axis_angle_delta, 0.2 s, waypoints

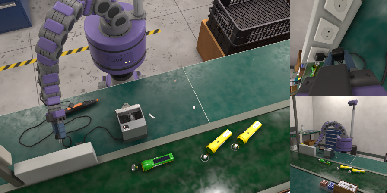R 549 -355 102, 83 5 -56, -39 -67 -64, 35. Base. Camera 1201 -37 1385, -52 9 -85, 18 98 -1

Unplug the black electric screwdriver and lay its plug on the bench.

position: -0.9 0.6 -0.5; rotation: 0.77 0.48 -0.41 9.7; gripper: 0.0
base: 0.0 0.0 0.0
